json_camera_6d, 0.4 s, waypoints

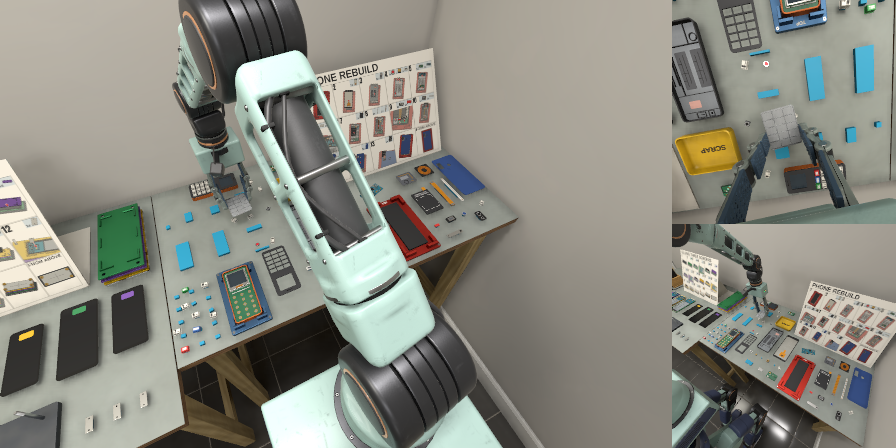R -262 -71 811, -1 60 80, -86 40 -31, 52. Base. Camera 660, 0 -62 -78
{"arm": {"position": [-0.262, -0.071, 0.811], "rotation": [0.505, 0.689, -0.519, -0.863, 0.399, -0.309], "gripper": 0.052}, "base": [0.000, 0.000, 0.000]}

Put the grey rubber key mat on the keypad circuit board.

{"arm": {"position": [-0.226, 0.054, 0.710], "rotation": [0.459, 0.732, -0.503, -0.888, 0.360, -0.287], "gripper": 0.046}, "base": [0.000, 0.000, 0.000]}
